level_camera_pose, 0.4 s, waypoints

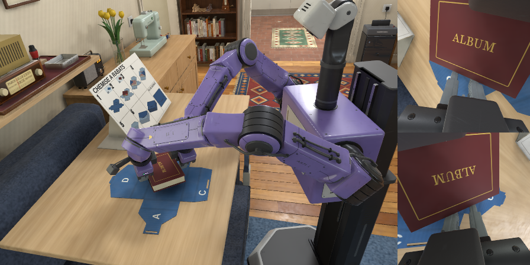R -106 632 802, -19 88 43, -36 -47 80, 22. L -232 628 746, -19 88 43, 35 47 -81, 22. Base. Camera 685, -4 54 84, 100 7 0
R474658451481588543464453580022 L442657436481588543535547419022 B500500500

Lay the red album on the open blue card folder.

R473658450480588543464453581022 L443657437483588544536547419022 B500500503
